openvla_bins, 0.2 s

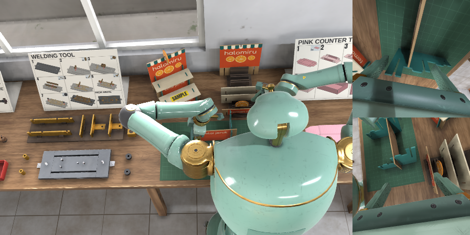R 338 -28 1560, -45 46 77, 0 -86 52, 107. L 77 68 1605, -18 49 85, -2 87 -50, 107. Base. Camera 1507, -10 -51 -86

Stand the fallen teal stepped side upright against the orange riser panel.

125 130 129 127 126 129 248 126 127 126 127 151 115 248 128 128 128
